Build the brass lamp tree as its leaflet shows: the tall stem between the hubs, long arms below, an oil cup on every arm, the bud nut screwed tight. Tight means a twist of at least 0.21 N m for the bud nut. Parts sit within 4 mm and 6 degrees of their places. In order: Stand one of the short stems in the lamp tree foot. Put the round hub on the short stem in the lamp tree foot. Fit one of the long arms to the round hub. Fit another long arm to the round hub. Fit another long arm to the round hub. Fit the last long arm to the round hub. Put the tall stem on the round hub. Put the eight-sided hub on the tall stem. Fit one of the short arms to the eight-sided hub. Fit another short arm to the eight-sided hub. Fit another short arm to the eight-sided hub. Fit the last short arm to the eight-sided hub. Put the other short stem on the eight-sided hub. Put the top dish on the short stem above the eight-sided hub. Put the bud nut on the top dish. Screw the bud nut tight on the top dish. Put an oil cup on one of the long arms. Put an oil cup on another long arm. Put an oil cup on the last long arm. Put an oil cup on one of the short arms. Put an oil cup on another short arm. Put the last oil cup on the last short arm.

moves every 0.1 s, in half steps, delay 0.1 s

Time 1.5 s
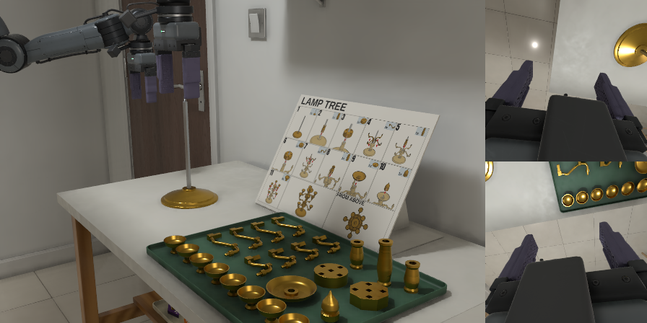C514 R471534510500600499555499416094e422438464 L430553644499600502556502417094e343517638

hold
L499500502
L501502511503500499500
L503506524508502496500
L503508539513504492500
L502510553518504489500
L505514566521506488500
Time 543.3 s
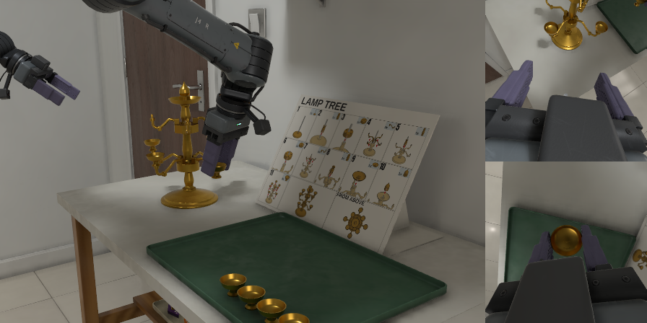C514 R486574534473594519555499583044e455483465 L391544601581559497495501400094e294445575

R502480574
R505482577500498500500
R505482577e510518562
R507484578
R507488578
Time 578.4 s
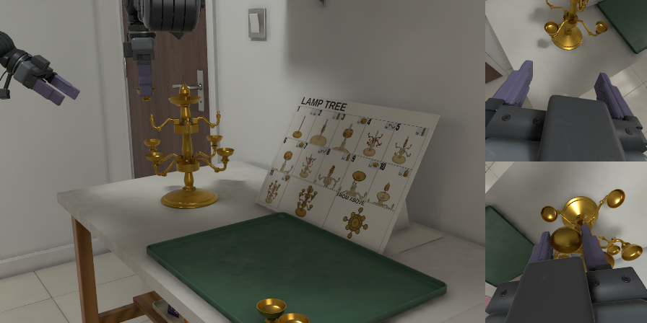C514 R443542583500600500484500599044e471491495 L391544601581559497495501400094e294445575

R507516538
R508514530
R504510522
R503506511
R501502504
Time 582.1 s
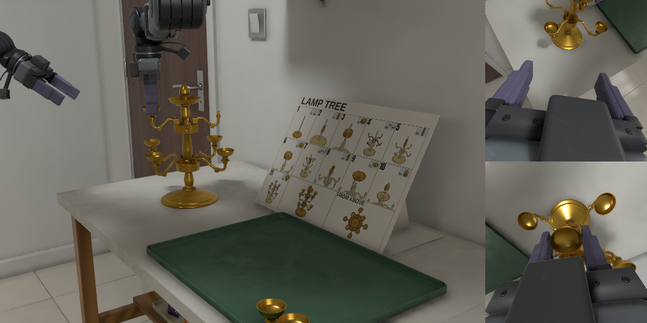C514 R444555592500600501484499599044e473490505 L391544601581559497495501400094e294445575

R500504500
hold
R500500500
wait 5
R501500498500500500514
R501500498500500500512
hold
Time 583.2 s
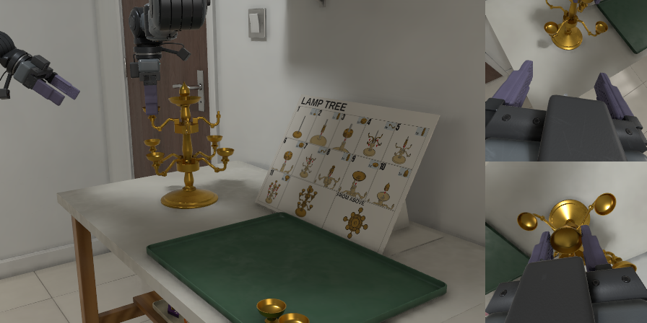C514 R444555591500600501484499599044e473490505 L391544601581559497495501400094e294445575

hold
hold
hold
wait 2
R500498500
R500496500
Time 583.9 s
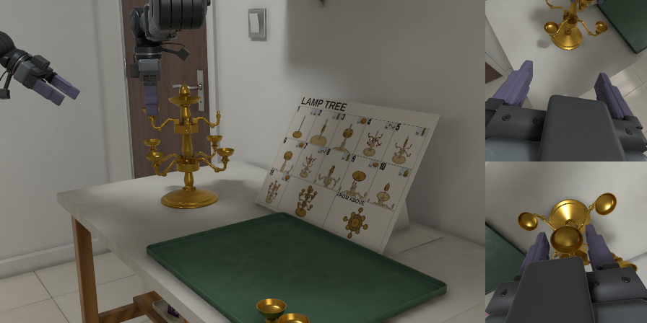C514 R444555591500600501484499599056e473490505 L391544601581559497495501400094e294445575

R499486502
R500476500
R501464498
R503460490
R508466475
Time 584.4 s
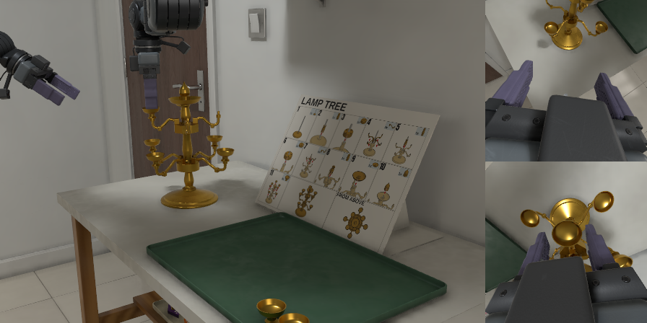C514 R444548591500600501484499599056e471491503 L391544601581559497495501400094e294445575

R514476456
R520486441
R528494436498502499500
R537502436498506499500
R542508438500508500500
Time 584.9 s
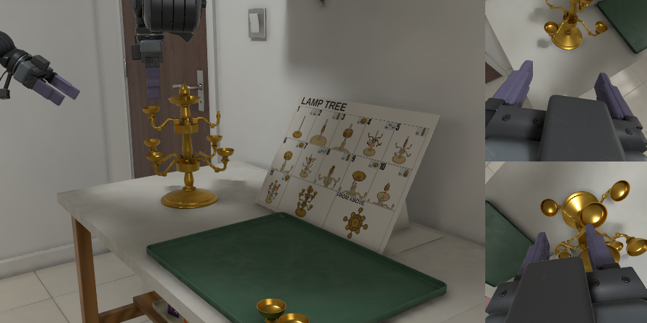C514 R449543578500600501484499599056e472491490 L391544601581559496495501400094e294445575

R549510442500510500500
R555512444498512499500
R558514447499512497500
R558516449501514498500
R558518449500514500500
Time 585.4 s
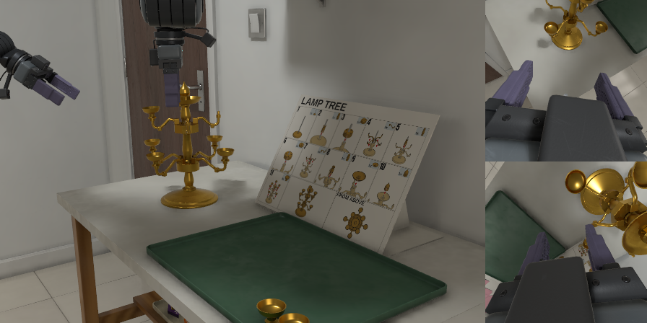C514 R465546561501600501496499600056e475487469 L391544601581559497495501400094e294445575

R556518446498514499500
R555520446500512500500
R553526445500512500500
R546530445501512498500
R543532444501510498500
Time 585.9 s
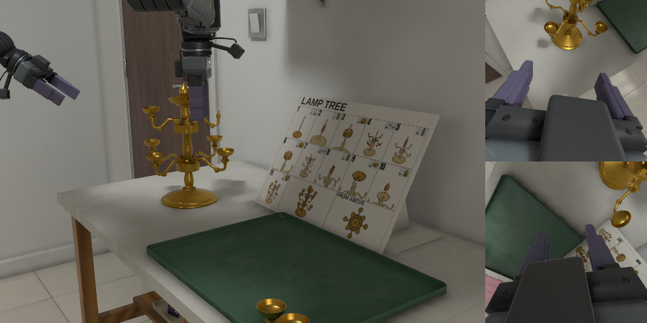C514 R479552547500600500507500600056e471483457 L391544601581559496495501400094e294445575

R543534442500510500500
R543536444500510500500
R542536446500510500500
R544534445498510499500
R543534444498510499500e480486483
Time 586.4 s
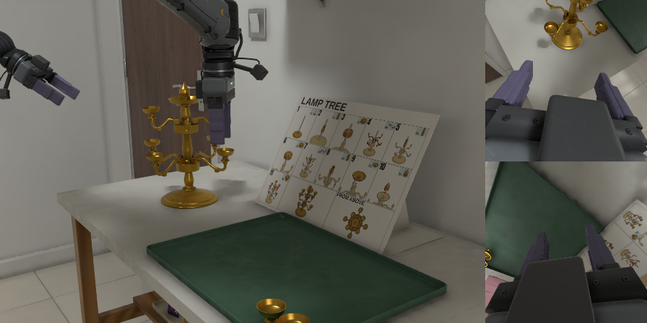C514 R491562531501600500517499599056e467477448 L391544601581559497495501400094e294445575

R543534444501510498500
R540534439501510498500
R536532438500510500500
R527528435500512500500e481488488
R519526433500514500500
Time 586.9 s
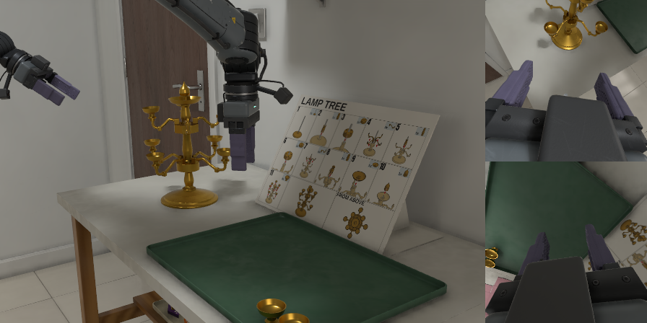C514 R502571515501600500527500596056e463474445 L391544601581559497495501400094e295445575

R514524429500516500500
R511522426500516500504
R509522425501516498500
R509522425501516498500
R507522423500516500500e485484487
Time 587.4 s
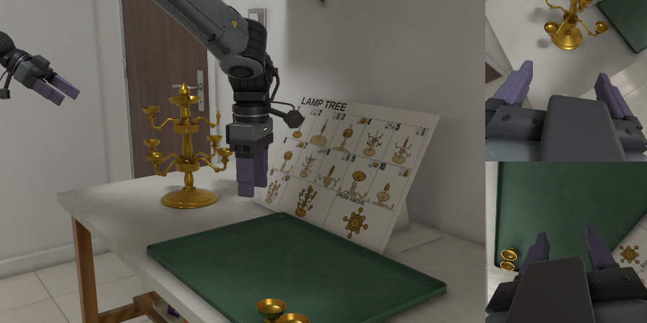C514 R506578495501600500541499591056e459469439 L391544601581559497495501400094e294445575

R507520425500516500497
R507520425500516500500
R509522423500516500500
R508522421498516499500
R507522423498516499500e497496495
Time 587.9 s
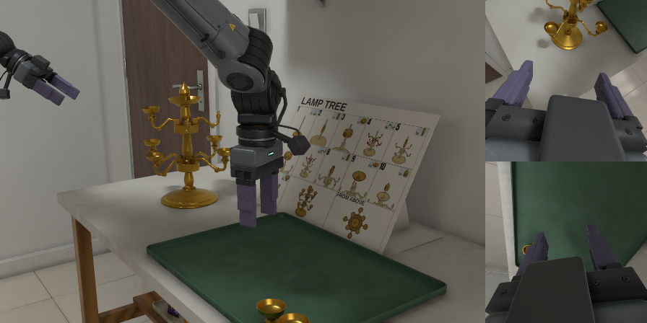C514 R508585471501600500556499583057e457464435 L391544601581559497495501400094e294445575

R509522425500516500500
R509522425500516500500
R509522425500516500500
R506522428500514500500
R506524439500512500500
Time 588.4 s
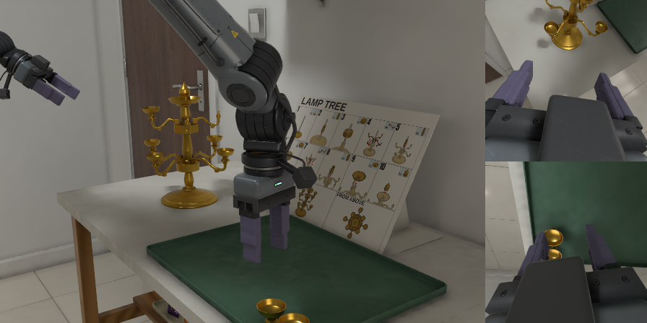C514 R510590451501600500567499574057e458464434 L391544601581559497495501400094e294445575

R507530452500510500500
R505536470500506500500e518520516
R503538484
R501540496498502499500
R503538499
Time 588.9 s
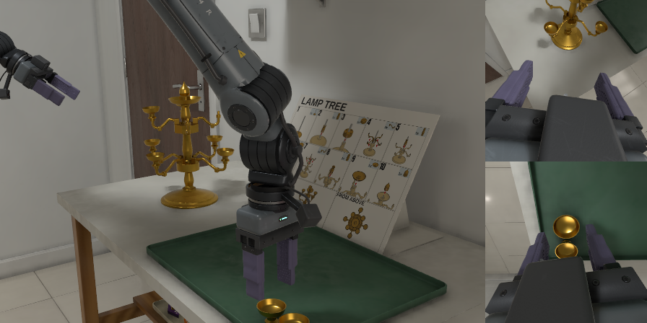C514 R512599440501600500572499569057e464468437 L391544601581559497495501400094e294445575

R500532500500500500500
R500524500
R498514499
hold
R500500500
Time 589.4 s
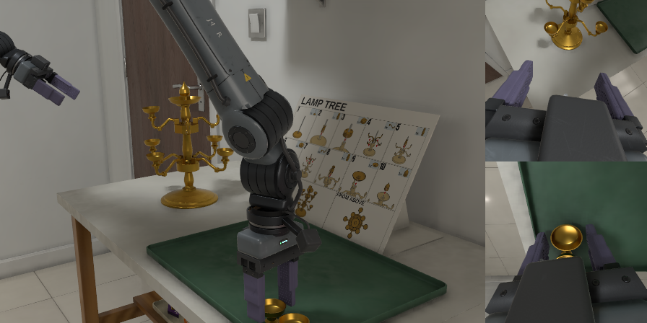C514 R512607440501600500573499569057e469473441 L391544601581559497495501400094e294445575

hold
hold
R499506502
R499510504
R501508503
hold
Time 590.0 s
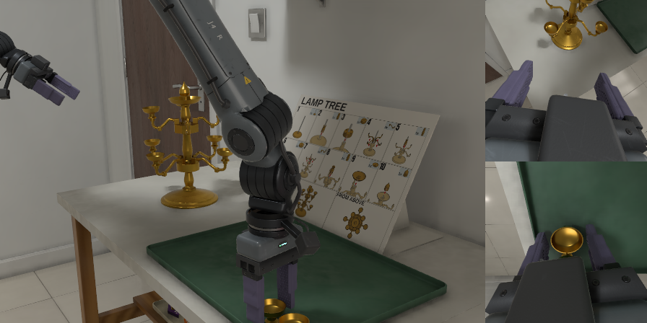C514 R512609440501600500573499569057e470474442 L391544601581559497495501400094e294445575

hold
hold
R500500500500500500460
R500500500500500500460
R500500500500500500460
R500500500500500500460
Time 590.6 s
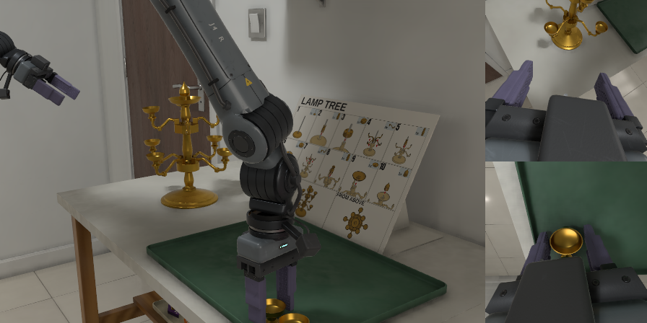C514 R512609440501600500573499569044e470474442 L391544601581559497495501400094e294445575

R500500500500500500490
R499500502500500500490
R500500500500500500490
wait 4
R500498500
R500496500
R500488500
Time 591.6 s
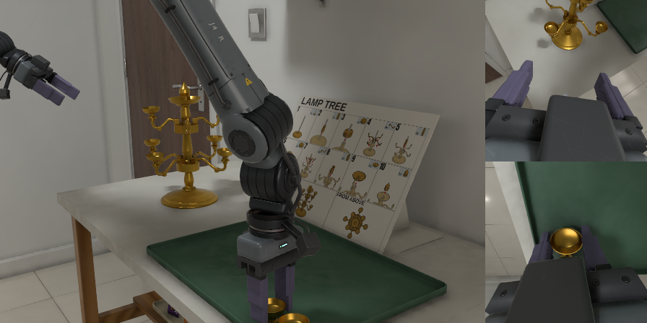C514 R512608440501600500573499569044e470473442 L391544601581559497495501400094e294445575

R500478500
R500466500
R499458504
R496458511500498500500e467478484
R495460522500496500500
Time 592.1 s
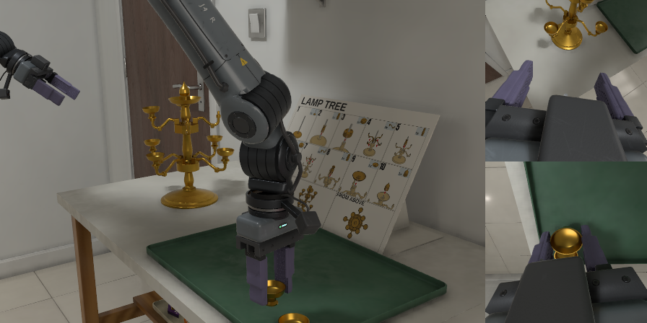C514 R512600441501600499573500569044e465469437 L391544601581559497495501400094e294445575

R493466542500492500500
R490470558500490500500
R487474567502488501500
R486476571502486501500
R488474572500486500500e479500506
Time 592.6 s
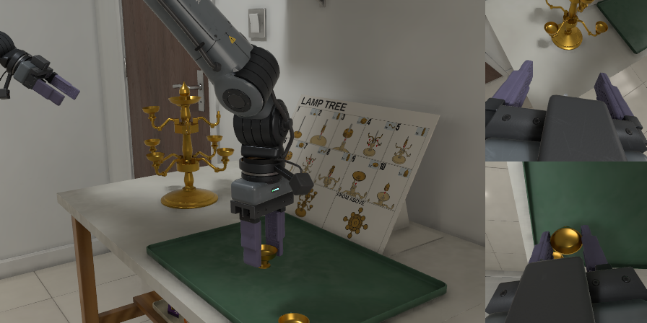C514 R509591455501600500566499575044e458465435 L391544601581559497495501400094e294445575

R488474574500488500500
R487474576500488500500
R488474574500486500500
R488476574500486500500
R488476574500486500500
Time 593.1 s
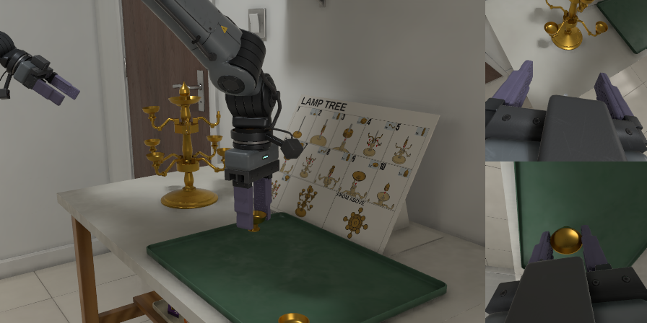C514 R505584476501600499556500583044e454465437 L391544601581559497495501400094e294445575

R489474574502486501500e498510512
R490474572502486501500
R486474573500486500500
R485474575500488500500
R488474574500488500500
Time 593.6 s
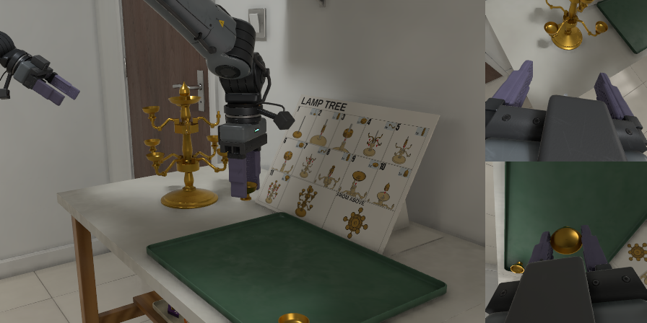C514 R502576499502600500543499590044e456468440 L391544601581559497495501400094e294445575

R488476572500486500500e513520519
R488476574500486500500
R487474576500486500500
R490472572500486500500
R488474572500486500500
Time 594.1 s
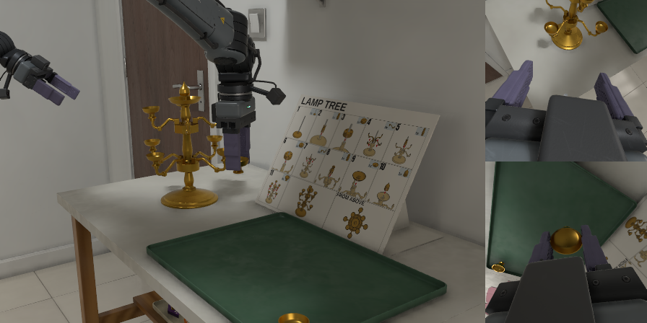C514 R499569517502600500532499595044e460473444 L391544601581559497495501400094e294445575

R488474572502488501500
R490470572502488501500
R490470572499486502500
R493470571500486500500
R493470571500488500500
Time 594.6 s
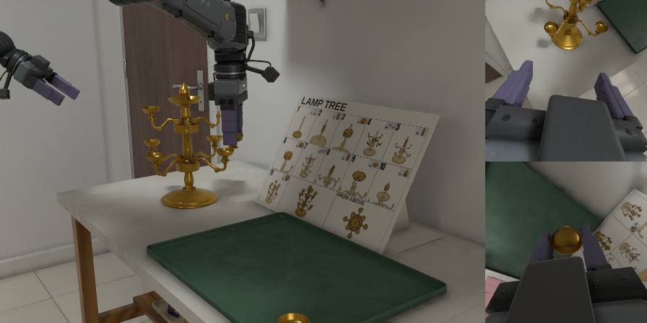C514 R496561537501600501519499598044e465480454 L391544601581559497495501400094e294445575

R493470571500488500500
R492470573500488500500
R493468571500488500500
R492468573500486500500
R492470573500486500500
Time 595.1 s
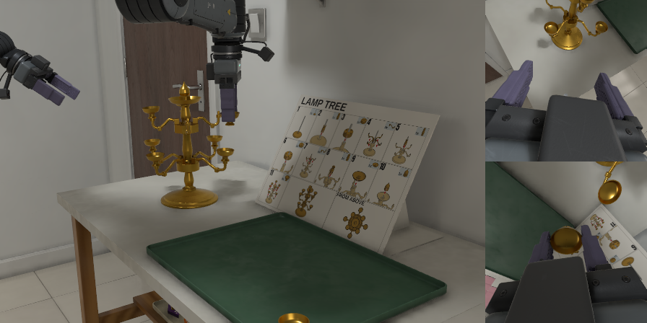C514 R493552557501600501507499600044e468487469 L391544601581559497495501400094e294445575

R492470573500488500500
R490470572500488500500
R491472570500486500500
R493472571500488500500
R492478567500490500500
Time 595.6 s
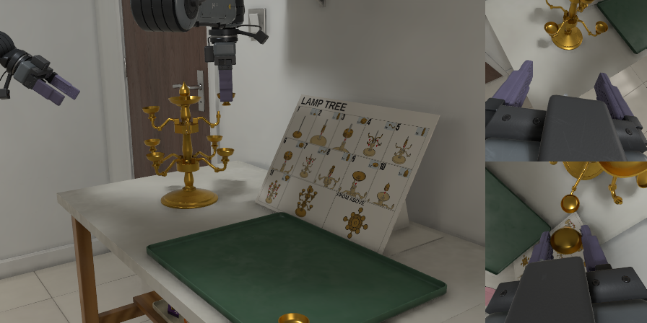C514 R491544578501600501494499600044e470491488 L391544601581559497495501400094e294445575

R490486560500492500500
R486498550
R486508544502498501500
R486512538
R487514534
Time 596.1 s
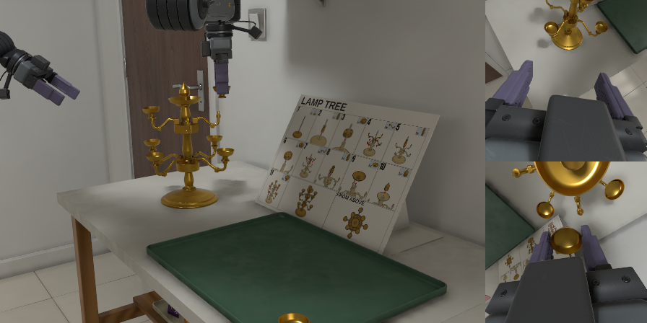C514 R488543593501600501489499599044e473491502 L391544601581559497495501400094e294445575

R487512527500500500500
R492508519
R495506511
hold
hold
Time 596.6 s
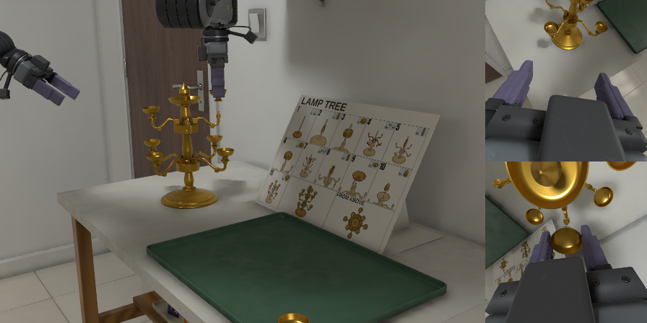C514 R485546598501600501489499599044e476490508 L391544601581559497495501400094e294445575

hold
R500502500
R500504500
R500508500
R500508500
R500508500
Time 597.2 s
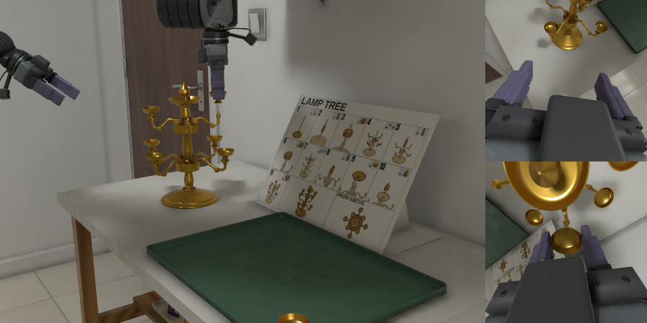C514 R485547598501600501489499599044e476490508 L391544601581559497495501400094e294445575

R499508502
R499508502
R500508500
R500508500
R500510500
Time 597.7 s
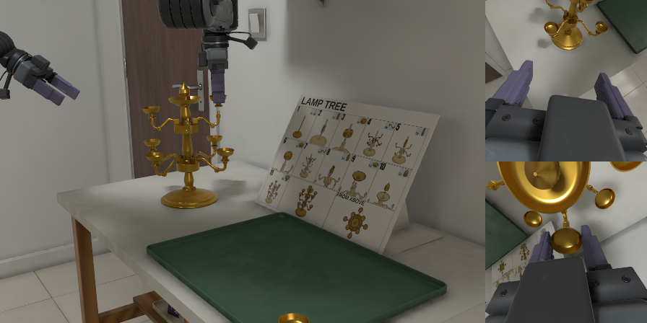C514 R485550599501600501489499599044e477490508 L391544601581559497495501400094e294445575

R500508500
R500508500
R500508500
hold
R502502501
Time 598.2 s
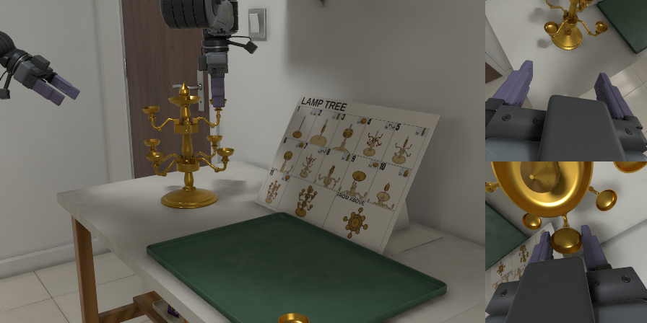C514 R485552599501600501489499599044e478490508 L391544601581559497495501400094e294445575

R502504501
R500504500
hold
R500504500
hold
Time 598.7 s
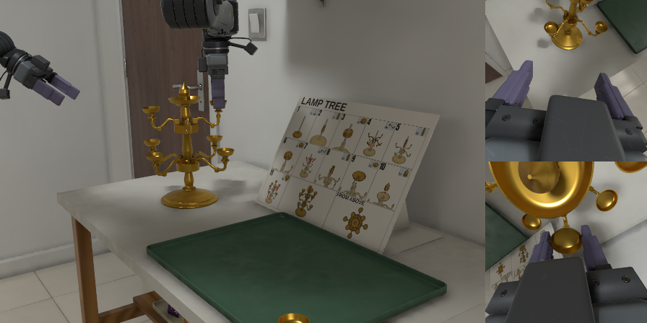C514 R485553599501600501489499599044e479490508 L391544601581559497495501400094e294445575

R500504500
R500504500
hold
R500502500
R500504500
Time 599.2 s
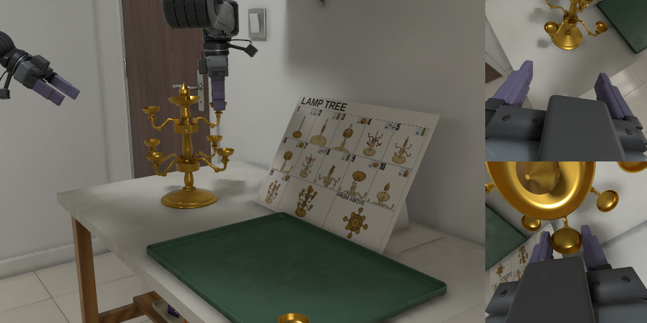C514 R485554599501600501489499599044e479490508 L391544601581559497495501400094e294445575

R500504500
R500504500
R500504500
R500504500
R500500500
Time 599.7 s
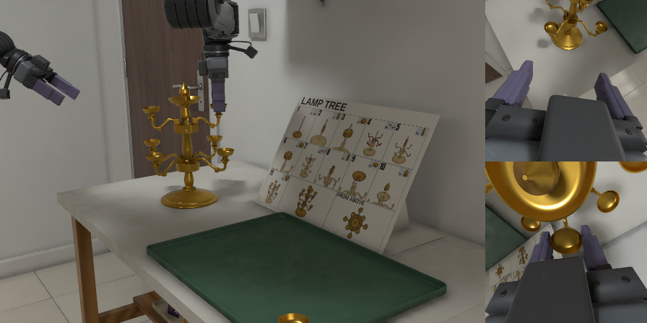C514 R485555599501600501489499599044e479490508 L391544601581559497495501400094e294445575

hold
hold
hold
hold
hold
R500500500500500500514
R500500500500500500512
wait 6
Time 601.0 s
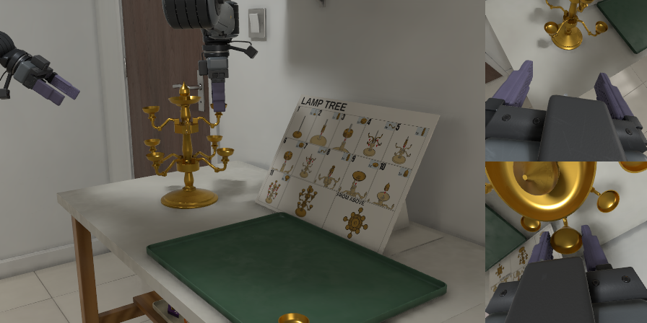C514 R485555599501600501489499599056e479490508 L391544601581559497495501400094e294445575

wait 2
R500498500
R500496500
R500486500
R500476500
R501466496
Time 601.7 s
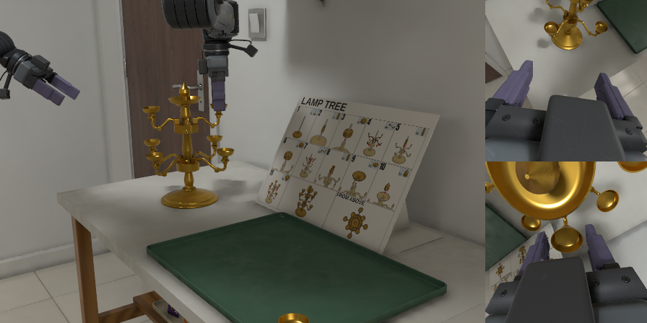C514 R485553599501600501489499599056e479490508 L391544601581559497495501400094e294445575

R504460489
R506464473
R512474455
R515490440498504499500
R515502431498508499500
